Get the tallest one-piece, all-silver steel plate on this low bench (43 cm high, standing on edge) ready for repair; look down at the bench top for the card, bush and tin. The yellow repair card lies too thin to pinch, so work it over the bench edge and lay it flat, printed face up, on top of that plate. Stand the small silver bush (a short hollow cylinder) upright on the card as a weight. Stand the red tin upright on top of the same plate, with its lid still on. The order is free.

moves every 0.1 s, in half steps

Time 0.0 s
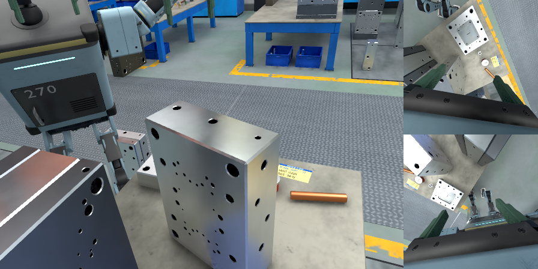C532 R410526428500600500408500462110e345507408 L490541463500600500592500538110e490512536

hold
R500504500 L500504500
R501514498e501514496 L501514498e501512498
R501528498e502530494 L501528498e501526498
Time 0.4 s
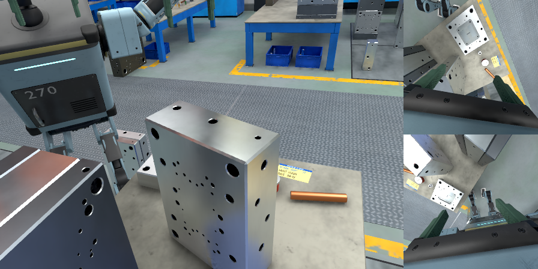C532 R411528428500600500408500462110e345508407 L490544463500600500592500538110e491513536

R501540498e503540492 L501540498502500501500e503538497
R500548500502500501500e502544488 L500550500e505546497
R500552500e502546488 L500552500e506548500
R501546498e503544491 L500544500e504546499
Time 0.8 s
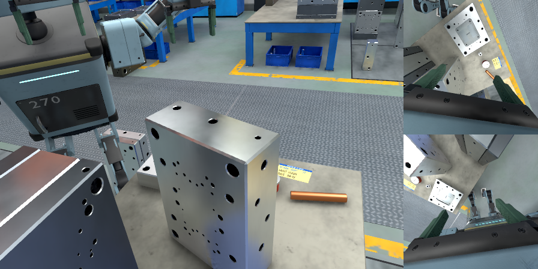C532 R411539428500600501408500462110e346518405 L490555463500600501592500538110e492523536

R501542498e503542491 L500542500e504544499
R500538500e504540493 L500538500e504542499
R500538500e504540493 L501538498e503542499
R501544498e505544491 L500542500e504546499
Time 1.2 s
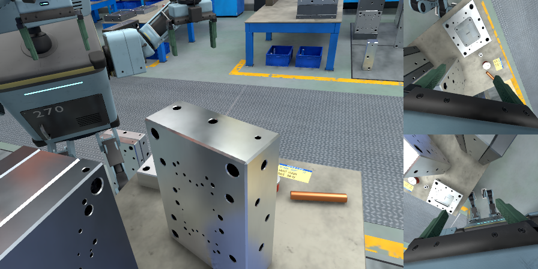C532 R411548427500600501408500462110e347527403 L490564463500600501592500538110e493533535

R502548494502500501500e506546489 L500542500e504546499
R506550489504500501500e506548487 L500542500e505546497
R506550487504500501500e507550485 L500540500e505546497
R504550487504500501500e507550485 L500538500e503546499
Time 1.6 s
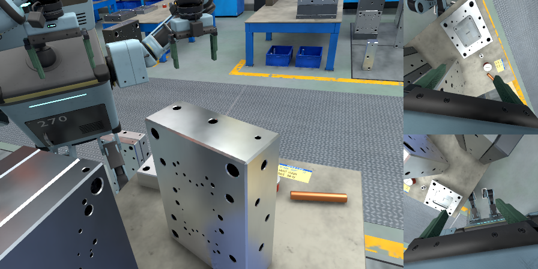C532 R412559425499600503408500462110e348538400 L490573463500600501592500538110e494543535

R504550487504500501500e507552485 L499536502e503546499
R504542489504500501500e508548490 L499530502e501544498
R504528493e508532496 L499518502498500499500e498530499
hold
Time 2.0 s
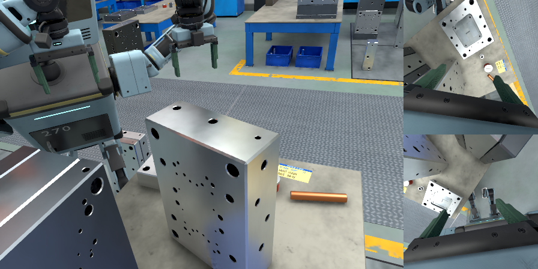C532 R413567423498600505408500462110e349548398 L490578463500600500592500538110e494552535

hold
hold
hold
hold
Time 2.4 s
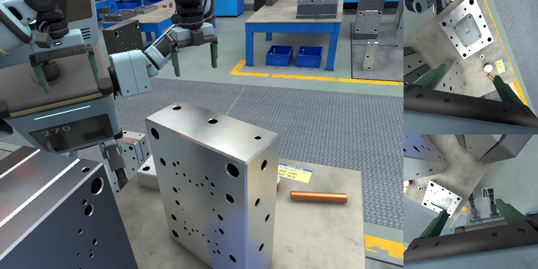C532 R413567423498600505408500462110e349548398 L490578463500600500592500538110e494552535

L508522496502508494500e497498501
L518542491504518489500e495494503
L525558487506524483500e493490502
L530566487506528481500e500498500
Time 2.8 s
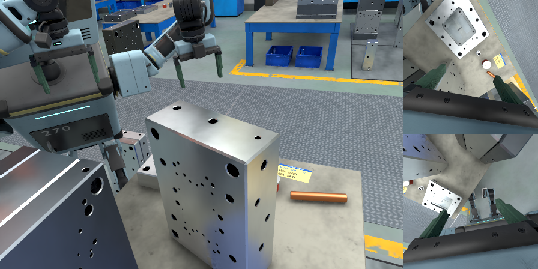C532 R413567423498600505408500462110e349548398 L494588461510599503596489525110e493551535

L532570487504530480500e512516496
L533572488504532480500
L533572490504532480500
L535570490504532480500
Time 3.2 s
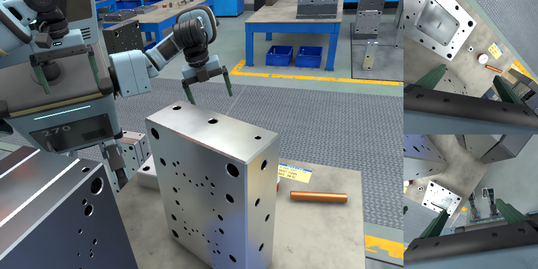C532 R413567423498600505408500462110e349548398 L501604459525597502597475501110e496556534

L535568490504532480500
L536568493504530480500
L538568494504532482500
L538566494504532482500
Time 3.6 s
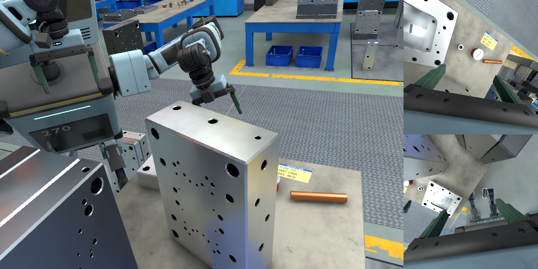C532 R413567423498600505408500462110e349548398 L510619457538592497589462476110e501566534

L539566496501532484500
L539566498501534484500
L539566502503534484500
L540566505502534486500
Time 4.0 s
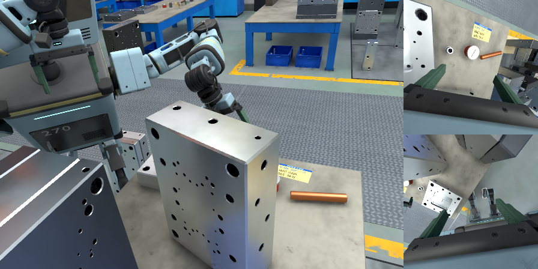C532 R413567423498600505408500462110e349548398 L518634457547587488575453454110e501570538

L542566506500534487500
L543564510499534489500
L546562515501536490500
L548560520501536492500
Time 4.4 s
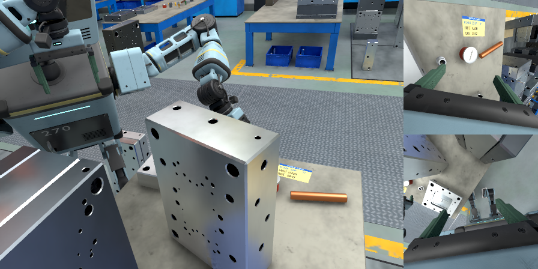C532 R413567423498600505408500462110e349548398 L528648459549583475556448436110e498566541

L551558525499536496500
L553554530501536498500
L553550537501536498500
L550548540500536500500
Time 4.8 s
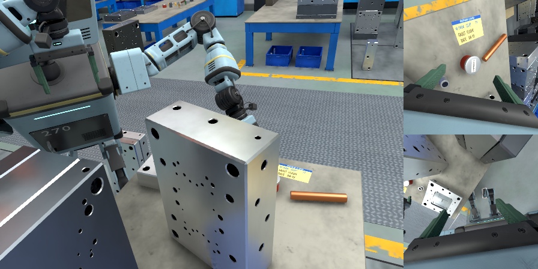C532 R413567423498600505408500462110e349548398 L539660467542583463535447423110e496564542

L544540538499530504500
L538530532499524504500
L535524528499522504500
L537526529501524504500
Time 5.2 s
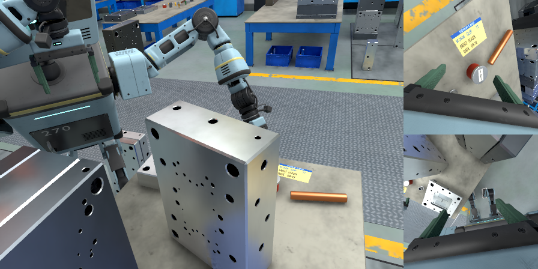C532 R413567423498600505408500462110e349548398 L548667474532584455521448417110e498559533

L538532532501526504500e523498425
L539536534500528506500e526526447
L544542538499532508500
L550544540501534511500
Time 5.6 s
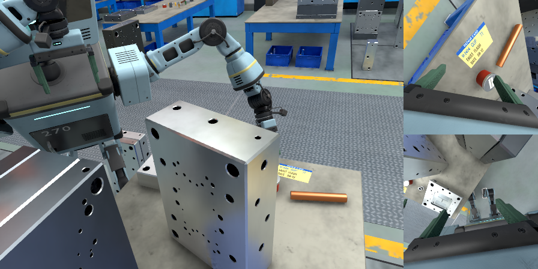C532 R413567423498600505408500462110e349548398 L557675482516585450504448414110e504563520

L548548535501534511500
L542546526501532511500
L529538514503522509500
L517530499503514509500
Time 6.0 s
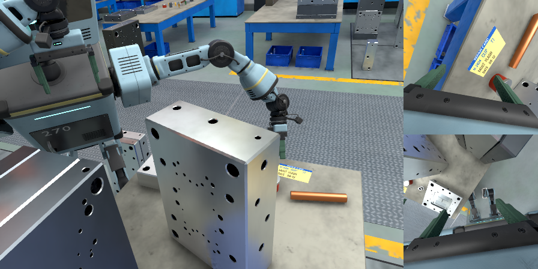C532 R413567423498600505408500462110e349548398 L565684486498586449490449414110e510582518

R498500499 L512524489501510509500
L508518494503506505500e502540501
L504508499
hold
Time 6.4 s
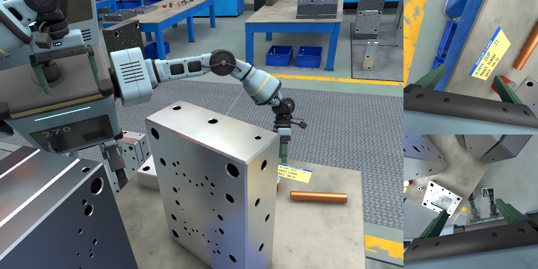C532 R413567423498600505408500462110e349549398 L566687485493587451489450414110e511591518

hold
L501504498
L504516495
L506528494
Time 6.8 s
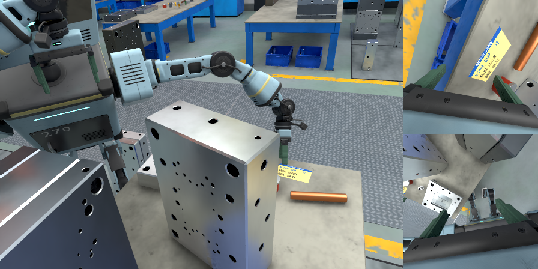C532 R412567423498600505408500462110e349548398 L567689485493587450489450414110e511592517

L510536495
L508536496
L503536497
L501526498
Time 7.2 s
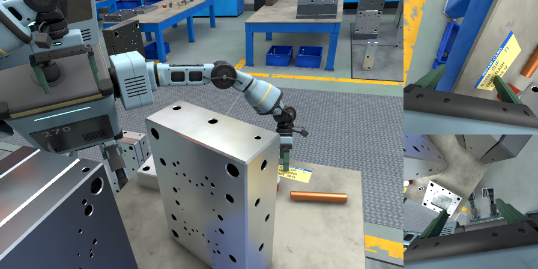C532 R413567423498600505408500462110e349548398 L568697484493587450489450414110e511601513

L500512500
L500506500503500499500
hold
hold
L499506504
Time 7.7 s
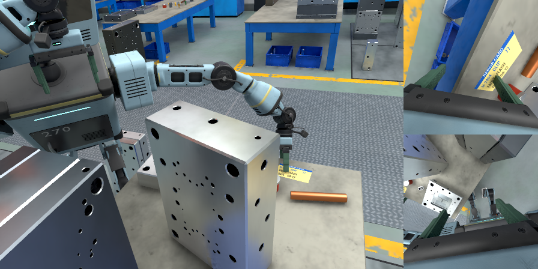C532 R412567423498600505408500462110e349548398 L568697484494586450488449415110e511602512

L492506516
L483506532
L478506541
L478506541
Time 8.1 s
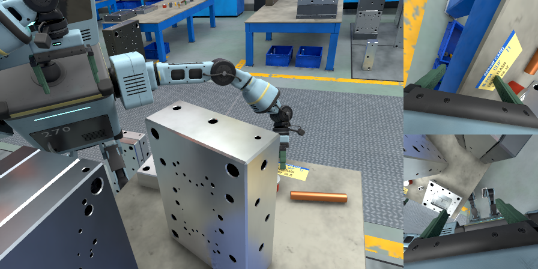C532 R412567423498600505408500462110e349548398 L565697488494586450489449415110e510599518

L479506539
L478506541
L477506543
L476508541
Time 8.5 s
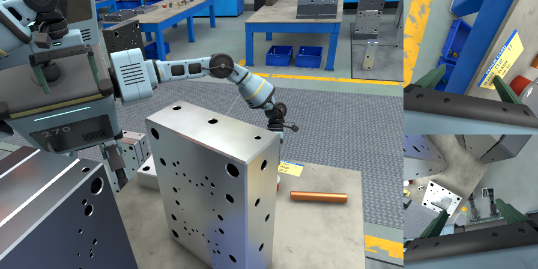C532 R412567423498600505408500462110e349548398 L561697496494586450488450414110e509596526

L476508541
L476508541
L476508541
L479506537
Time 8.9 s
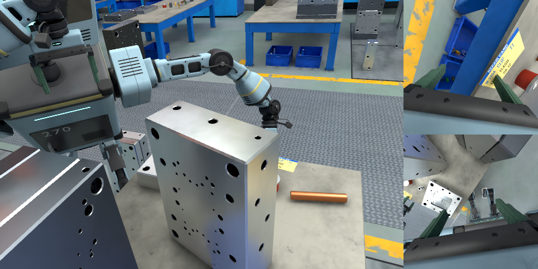C532 R412567423498600505408500462110e349548398 L557697504494586449489449415110e509593527

L486506525
L492504512
L495488503497500501500
L496472499492496499500
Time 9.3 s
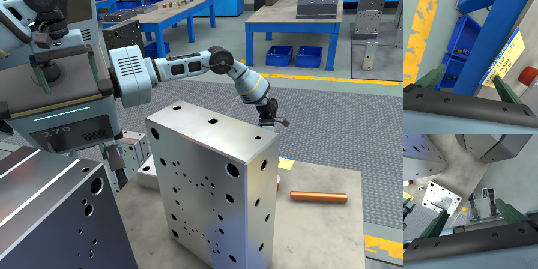C532 R413567423498600505408500462110e349549398 L555696507494586449489448415110e509591526

L498474493482492498500
L496490494472490497500
L496500494465488497500
L496498492465488497500
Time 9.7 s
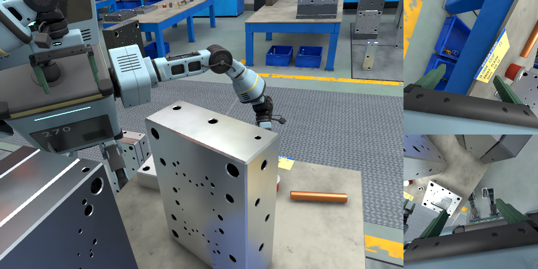C532 R413567423498600505408500462110e349548398 L554693506500574433494433426110e508592530

L496496492465488497500
L496498492465486499500
L498498493465486499500
L497496495465488497500
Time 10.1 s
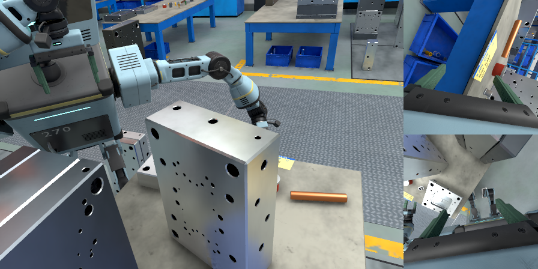C532 R413567423498600505408500462110e349548398 L554692504508554416499416446110e506600535

L497496495465488497500
L496498494465486497500e480550529
L497498497465486497500
L496496501465486497500
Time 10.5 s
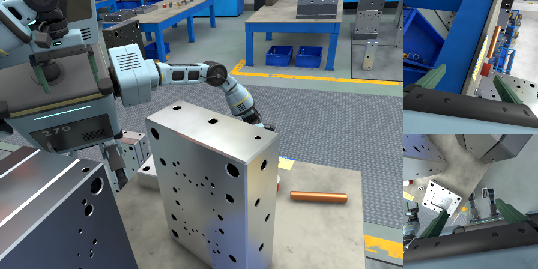C532 R413567423498600505408500462110e349548398 L553691503518530406501405470110e502611541

L497496497465488497500
L497494497467488498500
L496496499471488499500
L498498499475490498500
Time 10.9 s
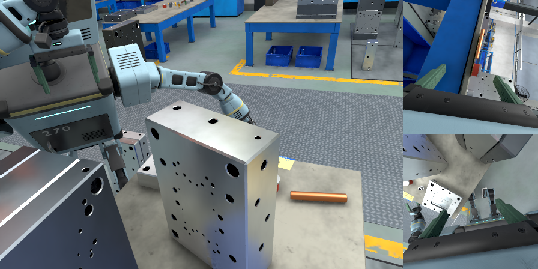C532 R413567423498600505408500462110e349548398 L552690503528506404501400494110e496622544

hold
L500500500496498501500
L500498500498500499500
L498500499
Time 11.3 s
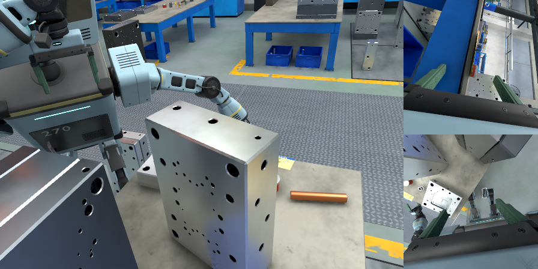C532 R412567423498600505408500462110e349548398 L552690503530500405500400500110e495626544

L501500498500500500460
L510500495500500500460
L518500489500500500460
L513500492502500501460
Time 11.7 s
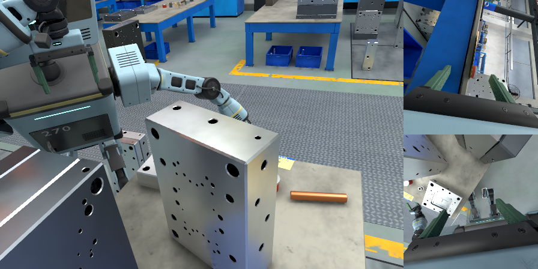C532 R413567423498600505408500462110e349548398 L554690501530499405500400501081e494628543

L505500497502500501460
L502500501500500500460
L500500500500500500460
L500500500500500500462
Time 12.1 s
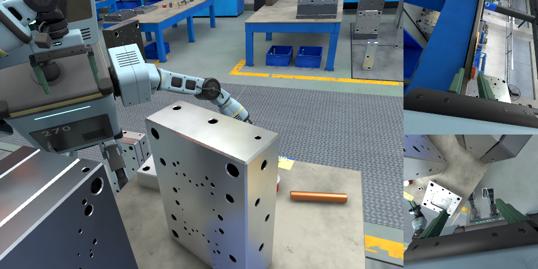C532 R413567423498600505408500462110e349548398 L555690501530500404500400500024e494627543

hold
hold
hold
hold
